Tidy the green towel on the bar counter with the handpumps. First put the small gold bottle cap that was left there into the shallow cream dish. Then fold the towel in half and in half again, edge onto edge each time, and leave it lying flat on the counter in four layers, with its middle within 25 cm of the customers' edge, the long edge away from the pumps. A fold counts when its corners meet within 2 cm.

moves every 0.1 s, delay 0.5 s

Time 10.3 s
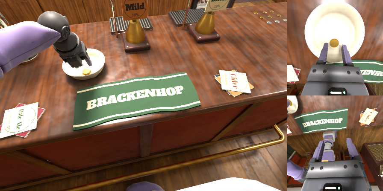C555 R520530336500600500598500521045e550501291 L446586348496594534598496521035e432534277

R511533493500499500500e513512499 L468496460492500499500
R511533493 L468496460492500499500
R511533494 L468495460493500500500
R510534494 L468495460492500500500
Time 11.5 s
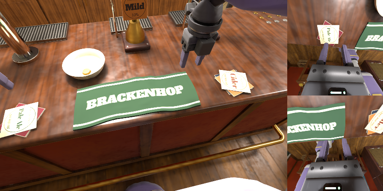C555 R534576329500600500598500522036e573520290 L409570303499600508598499522035e403527242

hold
hold
hold
hold
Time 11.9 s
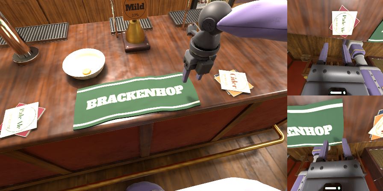C555 R537587328500600500598500522036e576525289 L400569292500600501598500522035e402527235

R501499498 L501500499
R502498497 L501500500
hold
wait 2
R501513503 L501499499
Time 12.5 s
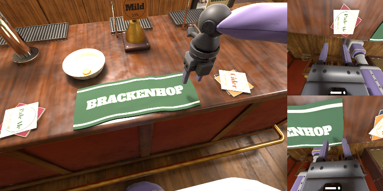C555 R537587328500600500598500522036e576525289 L400569292500600500598500522035e402527236

R501525507
R501526506e489509507
R501521503501499501500
R500514500
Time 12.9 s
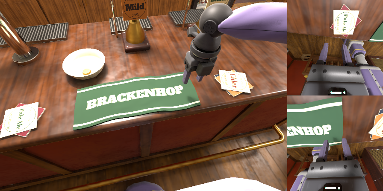C555 R537587327500600500598500522036e576524289 L400569293500600500598500522035e402527236

R500508498
R501503498
R501501499
hold
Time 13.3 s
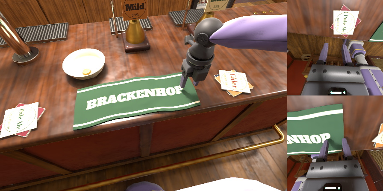C555 R537598330500600500597500523036e573528291 L400569293500600500598500522035e402527236

hold
R501500499500501500490
R501500499500501500490
R501500499500500500490
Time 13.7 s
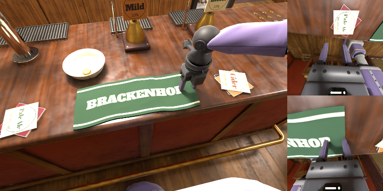C555 R537600330500600500597500523036e573530292 L400569293500600500598500522035e402527236

R501500499500500500490
R501500498500500500490
R501500498500500500490
R501500499500500500490
hold
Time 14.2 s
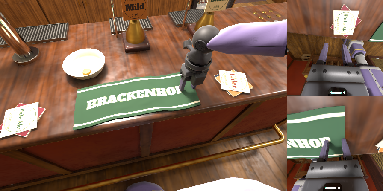C555 R537600330500600500597500522026e573530292 L400569293500600500598500522035e402527236

R501500498500500500492
R501500498500500500492
hold
hold
L502499499
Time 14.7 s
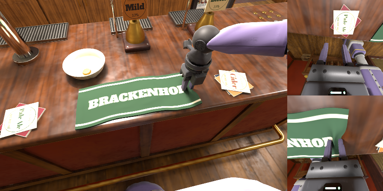C555 R537600330500600500597500522016e573530292 L400569293500600500598500522035e402527236

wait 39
R496489498
R490476497
R485466495500501500495
R479462494
R474462493500501500500e485481506
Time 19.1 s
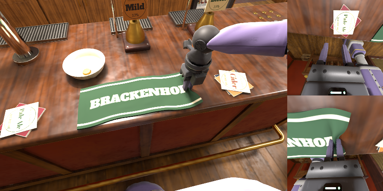C555 R537600330500600500597500522008e573530292 L400569293500600500598500522035e402527236

R470464491e481480507
R467468491500501500500
R464472490
R460478489
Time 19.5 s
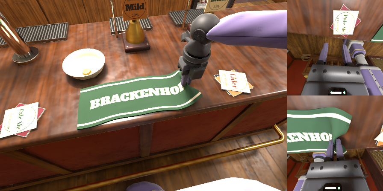C555 R530586329500600500598500521005e571524292 L400569293500600500598500522035e402527236

R458483489500501501500
R457489489
R456496489500501501500e460495506
R456503489500502501500
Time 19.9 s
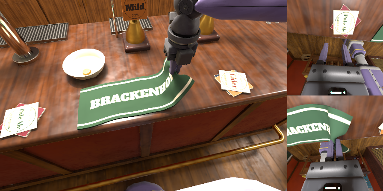C555 R518574326500600501598500520004e563516295 L400569293500600500598500522035e402527236

R456509489
R458516489500501501500
R461522490500501501500
R465528491
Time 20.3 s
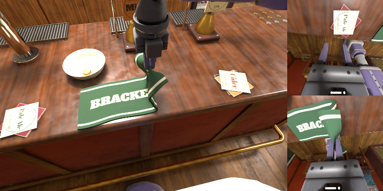C555 R498567321501600500598499519004e547513298 L400569293500600500598500522035e402527236

R469532492501501501500
R473535493501502501500
R478536494
R484531495e477522491
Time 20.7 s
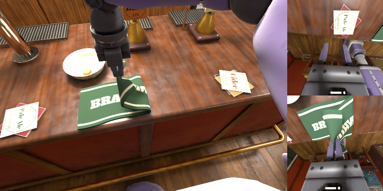C555 R479572317501600500598499517004e530517299 L401569293500600500598500522035e402527236

R491523496e483515492
R497512498
hold
R502500499
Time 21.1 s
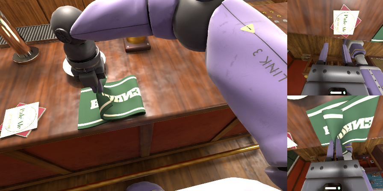C555 R464589314501600500599499516004e516527296 L401569293500600500598500522035e402527236

R502500499500501500500
hold
hold
hold
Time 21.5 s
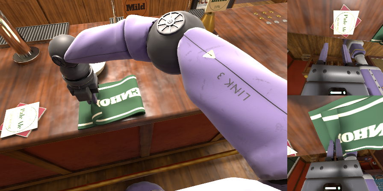C555 R461596313500600500599500516004e512531295 L401570293500600500598500522035e403527236

hold
R503499498
R504499499
hold
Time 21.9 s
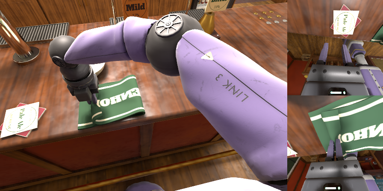C555 R461596313501600500599499515004e512531294 L401570293500600500598500522035e402527236

hold
R502499498
hold
R502499498500500501532
hold
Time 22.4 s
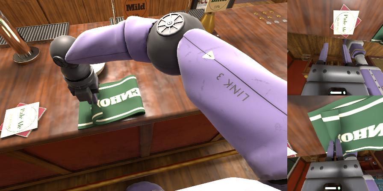C555 R461596313501600500599499515004e513531295 L401570293500600500598500522035e402527236

hold
hold
hold
hold
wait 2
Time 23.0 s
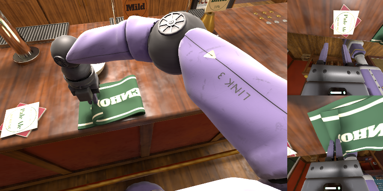C555 R461596313500600500599500515004e513531295 L401570293500600500598500522035e402527236

hold
hold
hold
hold
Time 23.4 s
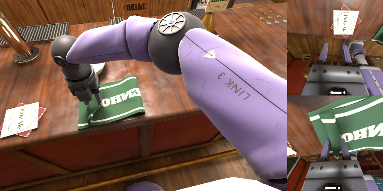C555 R461596313500600500599500515036e513531295 L401570293500600500598500522035e402527236

hold
hold
hold
hold
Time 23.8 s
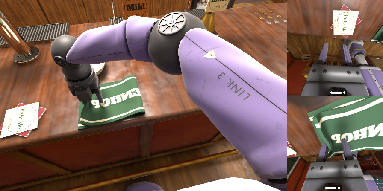C555 R461596313500600500599500515036e513531295 L401570293500600500598500522035e402527236

R488496495503497503506
R477491492506494506500
R486478494505495506500
R503468499502497504500
R526477505500498503500
R543491509498498503500e543490515
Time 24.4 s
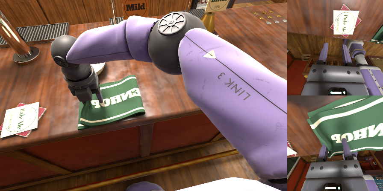C555 R459595312498600502599502517036e511531294 L401569293500600500598500522035e402527236

R550499510497498504500e547493513
R551503510497498503500
R550504509497497502500
R548504509497497502500
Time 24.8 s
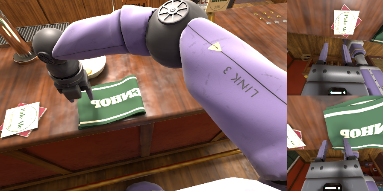C555 R457586312492599506597507523042e518524297 L401570293500600500598500522035e403527236

R542503508498498502500
R534502506498499502500
R520501502
hold
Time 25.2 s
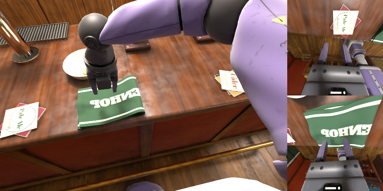C555 R477586317486599502596513526042e539522301 L401569293500600500598500522035e402527236

hold
R501500499
R502502500
R502512502
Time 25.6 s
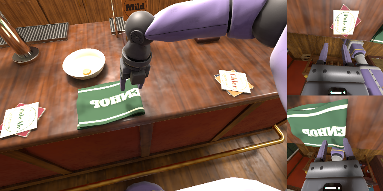C555 R493587320482598499594518528042e552524300 L400569293500600500598500522035e402527236

R502522505
R501523504e490513503
R501519501e492510502
R501513499e495508501
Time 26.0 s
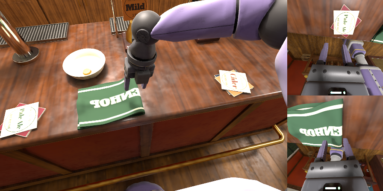C555 R493587320483598499595517528042e552524300 L400569293500600500598500522035e402527236

R502507499
R502503499
hold
hold
